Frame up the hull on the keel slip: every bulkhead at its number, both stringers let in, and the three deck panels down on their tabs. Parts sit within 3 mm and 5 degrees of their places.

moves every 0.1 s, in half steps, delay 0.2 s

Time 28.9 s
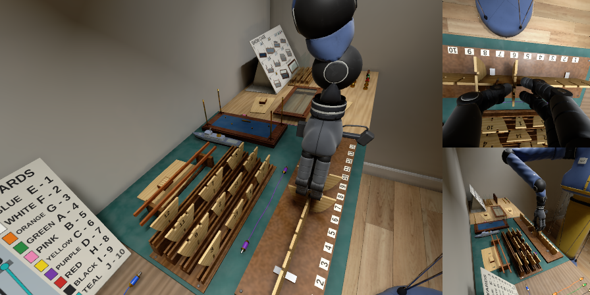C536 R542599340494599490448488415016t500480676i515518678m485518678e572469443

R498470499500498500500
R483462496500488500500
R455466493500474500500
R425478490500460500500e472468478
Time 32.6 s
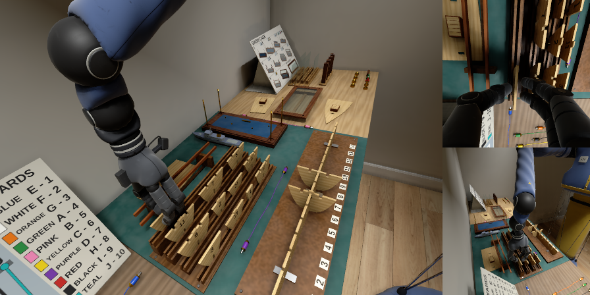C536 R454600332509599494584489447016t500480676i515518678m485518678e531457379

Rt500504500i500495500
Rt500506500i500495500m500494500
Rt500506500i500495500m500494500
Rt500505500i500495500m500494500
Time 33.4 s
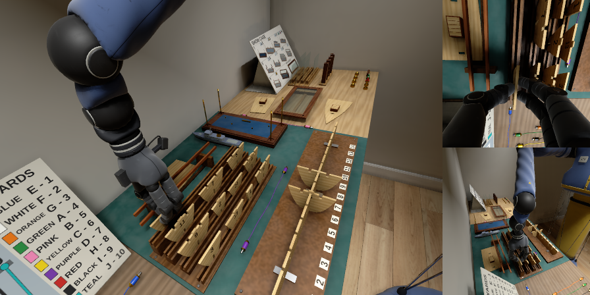C536 R454599332509599494584489447002t500487677i515511678m485510679e532456379

R525426508500518500500
R558444527500530500500i500479490m500478489
R593472543500538498500e544484611
R613490554500540498500
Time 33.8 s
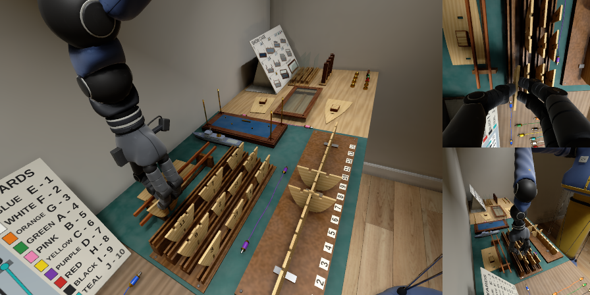C536 R457587333508600494579490440000t500489676i515511678m485509678e533449386

R616494553500542498500
R618498553500542498500
R618500553500542498500
R616500551500542498500
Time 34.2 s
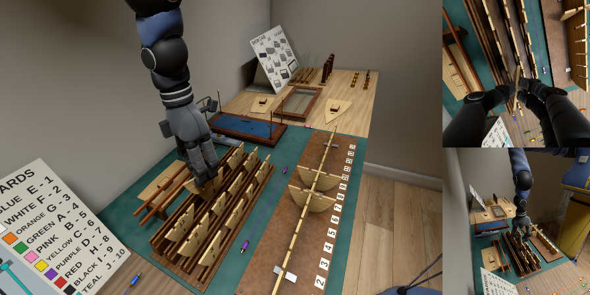C536 R480585345505600492558491419000t500489676i515510678m485509678e545446412

R616500551499544496500e579510594
R616500553500542498500e582506589
R616498553500542498500
R619500555500542498500
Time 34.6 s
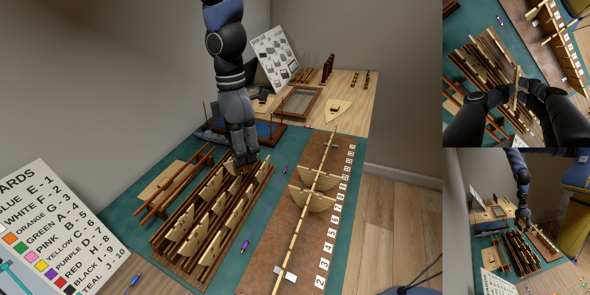C536 R508585358502600490526490404000t500489676i515510678m485509678e567448440

R617498555500542498500e603512581
R616498553500542498500e606506577
R616498551500542498500e608506570
R613498548500540498500
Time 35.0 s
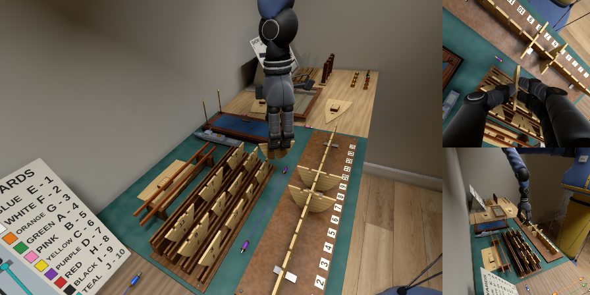C536 R529585369499599490499490401000t500489676i515510678m485509678e583450454

R604496546500538498500
R597500542500534498500
R588500538500532498500e598506539
R577498534502528500500e589502533
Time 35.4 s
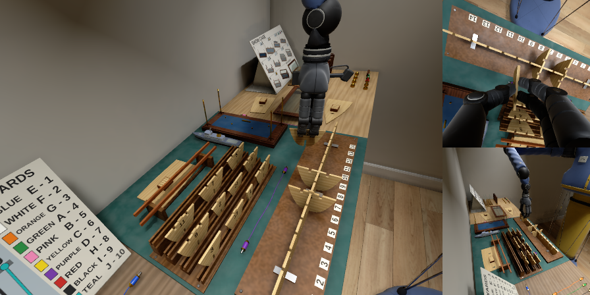C536 R555585381496599490467489406000t500489676i515510678m485509678e612452470

R565498529502524500500e579500528
R555502523500520498500
R546504517500516498500
R532512511
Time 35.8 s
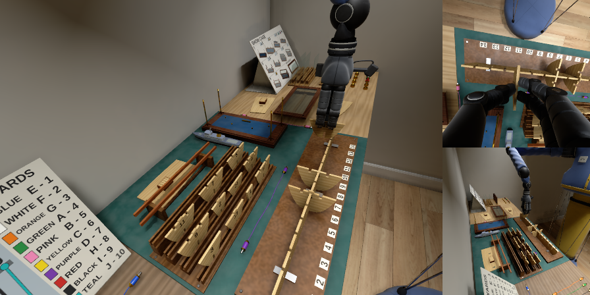C536 R568585388494599491452489413000t500489676i515510678m485509678e625452475

R518514506
R509510502
R504502499500502500500
hold
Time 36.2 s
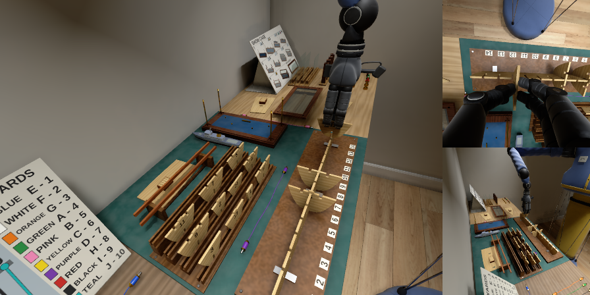C536 R574588390494599491447489416000t500489676i515510678m485509678e633454477

hold
R500498498500498500500
R500502500500496500500
R502512500500496500500
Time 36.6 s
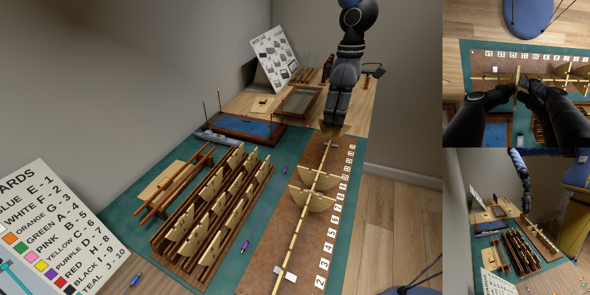C536 R574588390494599491447489416000t500489676i515510678m485509678e633454477

R501520498
R501524496
R501524496
R501516498
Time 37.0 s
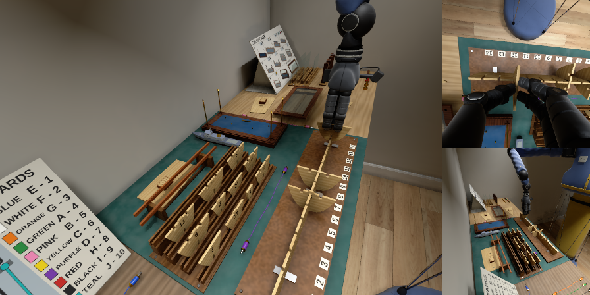C536 R574592391495599491449489415000t500489676i515510678m485509678e633456477

hold
hold
Rt500524487i500478489
hold
R501498498499500502500
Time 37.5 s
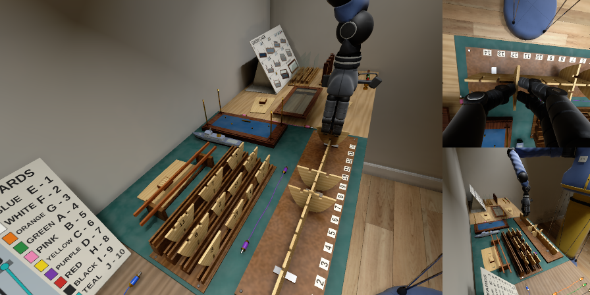C536 R574595391495599491449489415000t500489676i515510678m485509678e632458477

R501500498
R503504497
R501510498e498500499
R501516498e498504499
